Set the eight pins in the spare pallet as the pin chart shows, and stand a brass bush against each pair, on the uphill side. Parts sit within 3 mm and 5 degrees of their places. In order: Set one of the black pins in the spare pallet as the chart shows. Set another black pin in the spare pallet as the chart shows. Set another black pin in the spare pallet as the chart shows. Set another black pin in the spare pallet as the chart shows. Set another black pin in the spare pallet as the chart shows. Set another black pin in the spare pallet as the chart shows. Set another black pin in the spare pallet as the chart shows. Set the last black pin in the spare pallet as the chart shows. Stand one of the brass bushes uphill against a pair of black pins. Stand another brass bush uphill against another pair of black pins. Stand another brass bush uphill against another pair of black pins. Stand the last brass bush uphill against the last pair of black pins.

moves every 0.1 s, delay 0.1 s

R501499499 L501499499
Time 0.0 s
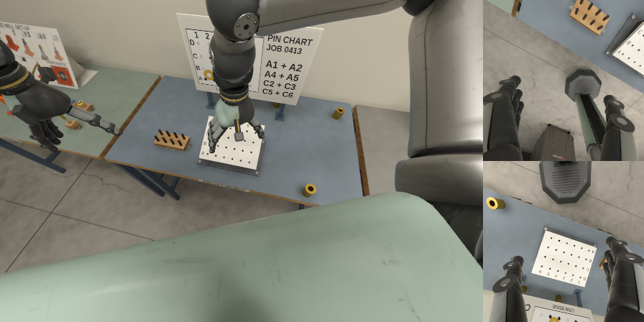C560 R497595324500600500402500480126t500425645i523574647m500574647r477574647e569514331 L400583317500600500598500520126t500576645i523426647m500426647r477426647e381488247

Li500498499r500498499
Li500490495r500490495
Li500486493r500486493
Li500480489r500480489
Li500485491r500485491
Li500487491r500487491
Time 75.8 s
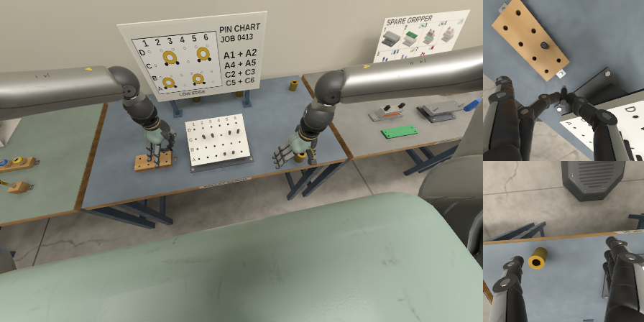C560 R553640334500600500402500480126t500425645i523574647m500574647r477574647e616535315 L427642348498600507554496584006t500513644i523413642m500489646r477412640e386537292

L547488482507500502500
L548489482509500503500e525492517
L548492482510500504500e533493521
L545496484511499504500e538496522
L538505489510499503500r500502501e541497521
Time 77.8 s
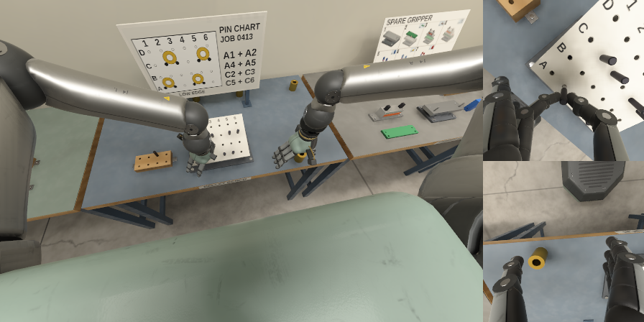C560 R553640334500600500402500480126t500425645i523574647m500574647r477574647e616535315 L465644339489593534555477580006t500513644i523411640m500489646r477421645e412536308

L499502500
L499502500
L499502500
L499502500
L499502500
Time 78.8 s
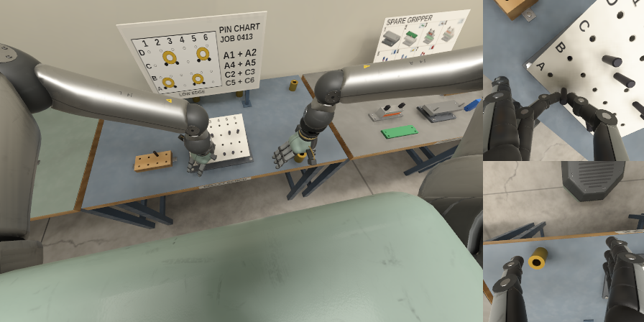C560 R553640334500600500402500480126t500425645i523574647m500574647r477574647e616535315 L464648340489593534555477580006t500513644i523411640m500489646r477421645e412539308

L499501500
hold
hold
hold
Lt500493497m500511495
Lt500499500m500501500
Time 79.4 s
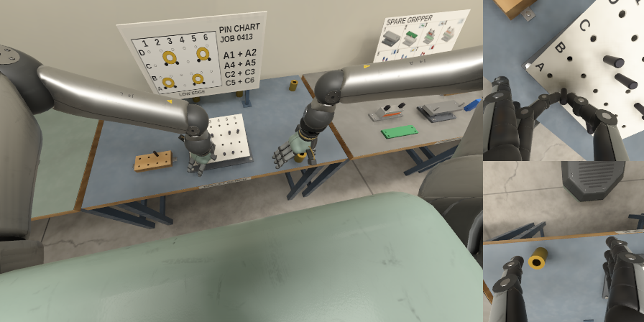C560 R553640334500600500402500480126t500425645i523574647m500574647r477574647e616535315 L464648341489593534555477580006t500513644i523411640m500489646r477421645e412539308

Lt500501500m500499500
Lt500501500
Lt500501500
Lt500501500m500500499
Lt500505500i500499499m500495500r500498499
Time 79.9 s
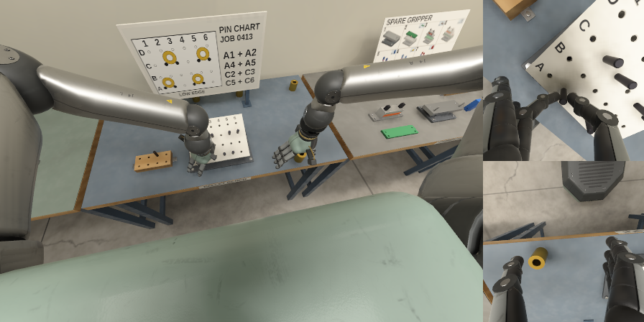C560 R553640334500600500402500480126t500425645i523574647m500574647r477574647e616535315 L464648341489593534555477580011t500515645i523411640m500487646r477421645e412539308

Lt500510500i500493495m500490500r500488493
Lt500509500i500490492r500483490
Lt500505500i500489491m500495500r500483489
Li500493494r500489492
Li500492493r500493494
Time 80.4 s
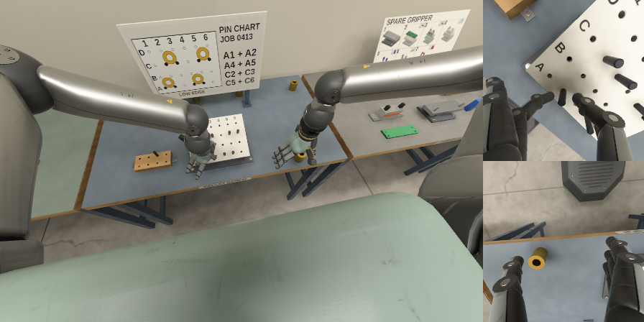C560 R553640334500600500402500480126t500425645i523574647m500574647r477574647e616535315 L464648341489593534555477580028t500523645i523405635m500478646r477403634e412539308

L500494496
L501484492i500496496r500497497
L493479492499500499500i500496496r500496497
L477483496497500499500
L462492501494500498500i500496496
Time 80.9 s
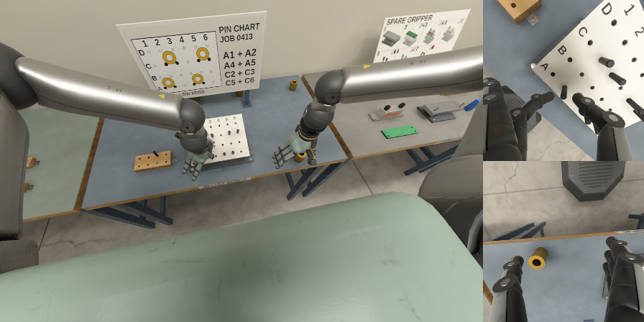C560 R553640334500600500402500480126t500425645i523574647m500574647r477574647e615535315 L462642338490594533555478580028t500523645i523401632m500478646r477399631e409536307

L453500506492500497500r500499499
L449504510492500498500
L449505512492500498500e470500479
L450504511492500497500e476499481
L450503511492500497500i500496496
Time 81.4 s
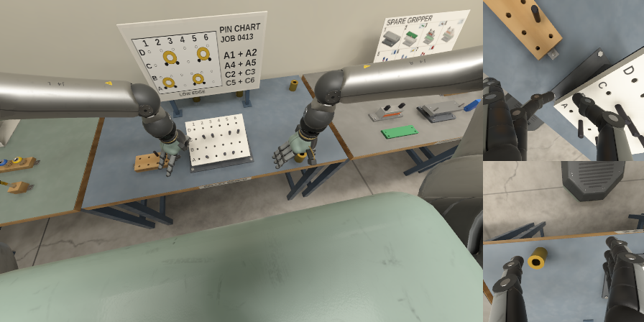C560 R553640334500600500402500480126t500425645i523574647m500574647r477574647e616535315 L437643343494598519555487583028t500523645i523401633m500478646r477397629e390534295

L450503511492500498500
L450503511493500498500
L454504510493500498500
L457505509492500498500i500496496
L469510506494500498500
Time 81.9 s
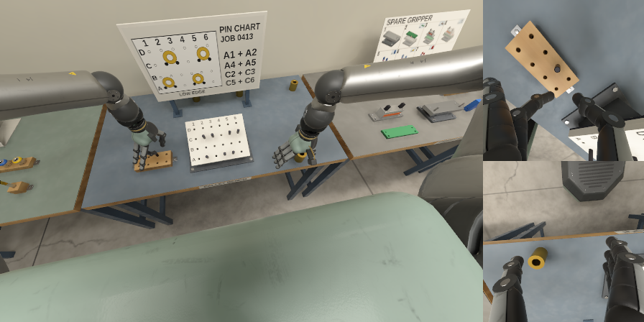C560 R554640334500600500402500480126t500425645i523574647m500574647r477574647e616534315 L410645349499600504554497584028t500523645i523402633m500478646r477397629e382535288

L481520504
L491525501e503523505
L498522500i500496496
L500516499
L501507500
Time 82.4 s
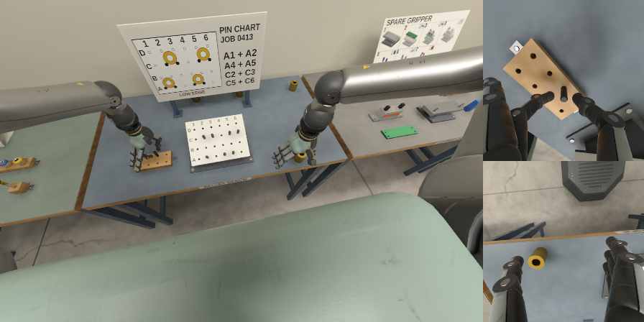C560 R553640334500600500402500480126t500425645i523574647m500574647r477574647e616535315 L403657351501600500554500584028t500523645i523402633m500478646r477397629e383544290

hold
Li500494494
hold
L500498498t500497500i500495496m500503500
L500497497t500496500m500504500
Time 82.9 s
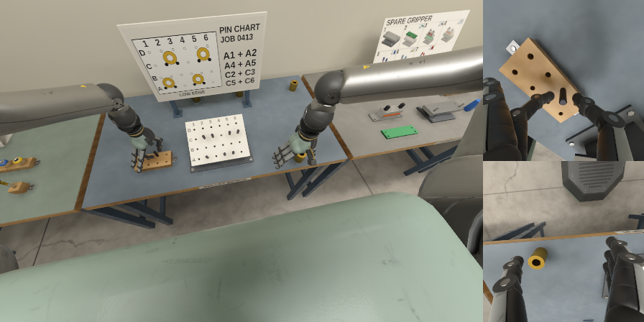C560 R553640334500600500402500480126t500425645i523574647m500574647r477574647e616535315 L403657351500600500554500584027t500523645i523400632m500478646r477397629e383545290

Lt500496500m500504500
Lt500496500m500504500
Lt500496500m500504500
Lt500496500m500504500
Lt500496500m500504500
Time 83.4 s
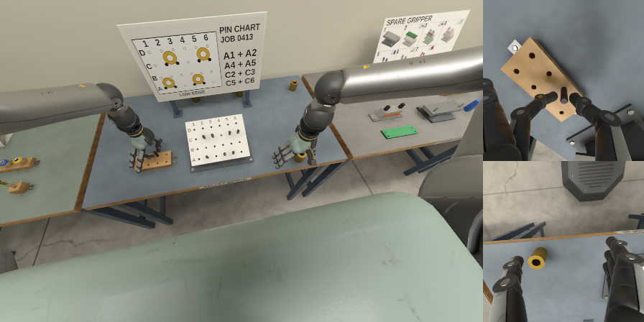C560 R553640334500600500402500480126t500425645i523574647m500574647r477574647e616535315 L403657350500600500554500584015t500517645i523397629m500484646r477397629e383545290

Lt500496500m500504500
Lt500496500m500504500
Lt500496500m500505500
Lt500498499m500504498
Lt500494497i500503502m500511495r500505504
L499493499t500489495i500506505m500518491r500506505
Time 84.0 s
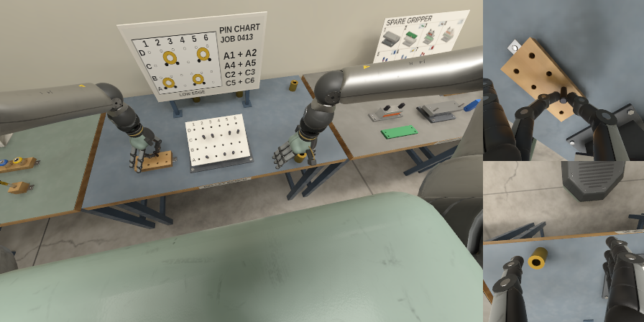C560 R553640334500600500402500480126t500425645i523574647m500574647r477574647e616535315 L403657350500600500554500584009t500514645i523397629m500488647r477397629e383545290

L499482500t500488494i500506505m500519491r500506505
L507474498501500501500t500487495i500506505m500519491r500506505
L519473492503500501500i500506505r500506505
L532476488506500502500t500487495i500507505m500520491r500507505
L541483485507500503500i500507505m500520490r500507504
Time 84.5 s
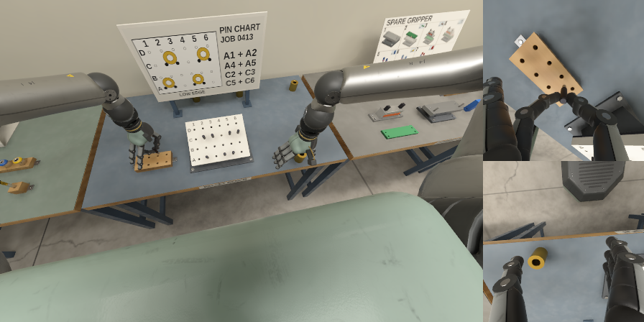C560 R553640334500600500402500480126t500425645i523574647m500574647r477574647e616535315 L408647349499600504554497584006t500513644i523406636m500489646r477406637e381539288

L547487483508500502500t500487494r500505503
L549488483509500502500i500505503m500521490r500506504
L550487482509500503500i500503502r500507504e515493513
L548487482508500503500r500505503e520491517
L548488482508500502500i500502501r500502501e525492520
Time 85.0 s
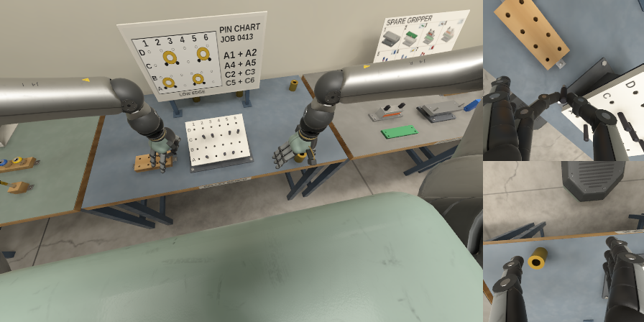C560 R554640334500600500402500480126t500425645i523574647m500574647r477574647e616534315 L434639341493598520555487583006t500513644i523413641m500489646r477417643e383535289

L547489483508500502500i500501500r500501500e530495523
L539495486507500502500e533499523
L529504491506500502500i500502501r500502501
L518512498504500501500i500504502r500503501
L506516503
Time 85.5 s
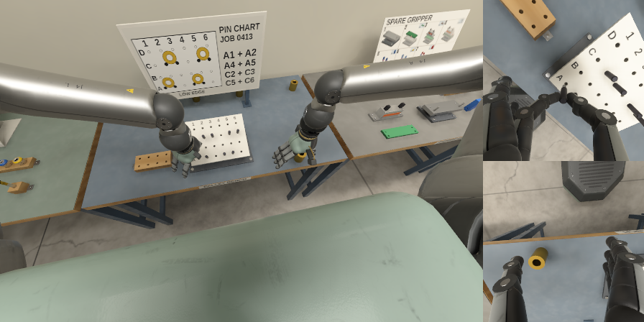C560 R553640334500600500402500480126t500425645i523574647m500574647r477574647e615535315 L455637335490594533555478580006t500513644i523416642m500489646r477419644e398533301

L499514503
Li500502501r500501501
L499500499
hold
hold
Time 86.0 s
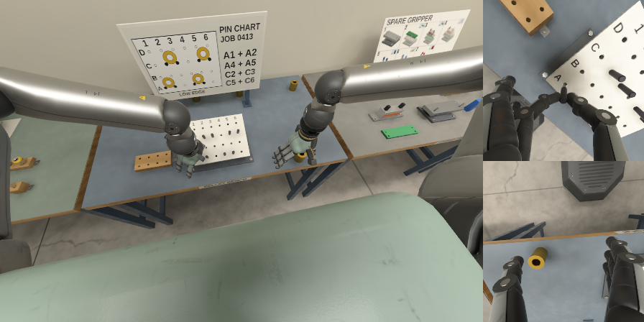C560 R553640334500600500402500480126t500425645i523574647m500574647r477574647e616535315 L456642336490594533555478580006t500513644i523420644m500489646r477422645e401537303

L500501500
L500503501501500500500
L500504501
L499503501501500500500
L499502500
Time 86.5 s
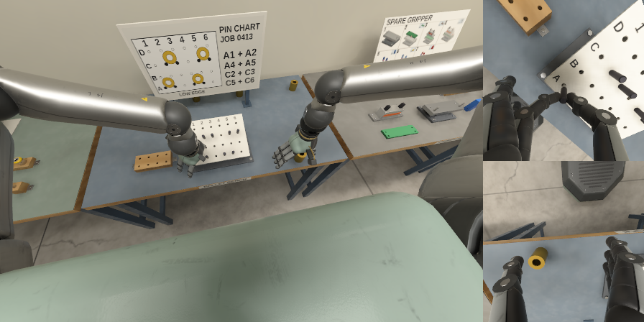C560 R553640334500600500402500480126t500425645i523574647m500574647r477574647e616535315 L456644337490593534555477580006t500513644i523420644m500489646r477422646e401538303

L499501499
L499501499
L499502500
L499502500
L499502500
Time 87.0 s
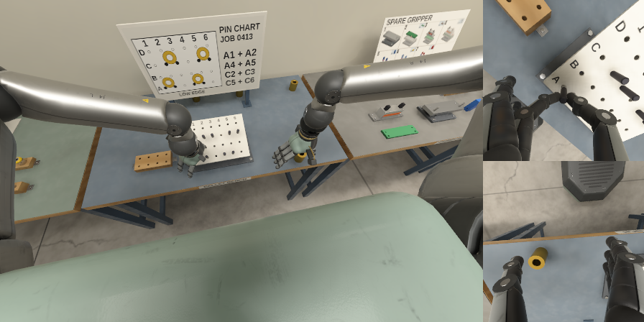C560 R553640334500600500402500480126t500425645i523574647m500574647r477574647e616535315 L455645337489593534555477580006t500513644i523420644m500489646r477422646e401539303

L499502500
L500502500
L500502500
L499502500
L499502500
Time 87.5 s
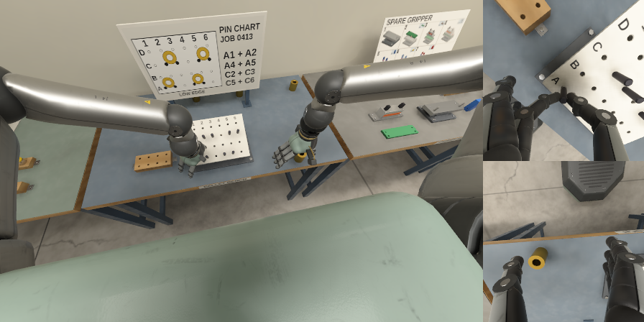C560 R553640334500600500402500480126t500425645i523574647m500574647r477574647e616535315 L455647338489593534555477580006t500513644i523420644m500489646r477422646e401540303

L499502500
L499502500
L499501500
L499501500
hold
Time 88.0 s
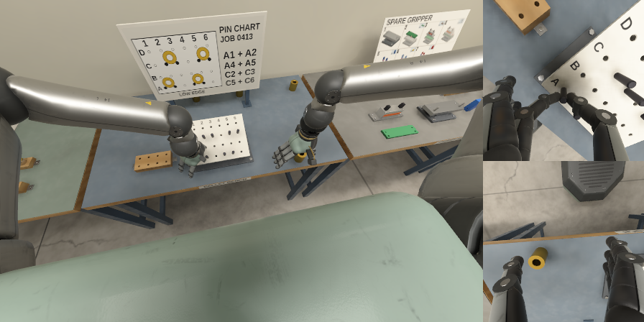C560 R553640334500600500402500480126t500425645i523574647m500574647r477574647e616535315 L455648339490593534555477580006t500513644i523420644m500489646r477422646e401541303

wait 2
Ri500502499r500502499
Ri500510496r500510496
Ri500517491r500517491
Ri500515492r500515492
Ri500516490r500516490
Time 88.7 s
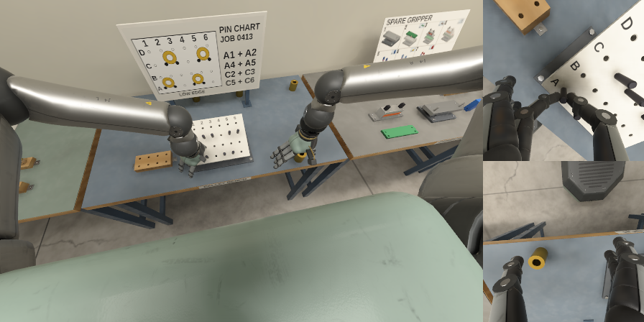C560 R553640334500600500402500480126t500425645i523588640m500574647r477588640e616535315 L455648339489593534555477580006t500512644i523420644m500489646r477422646e401541303

Ri500515489r500515489
hold
hold
Ri500503497r500503497
R503500503t500504500m500497500 Lt500493498m500511496
R511502510t500507500m500493500 Lt500500499m500501500
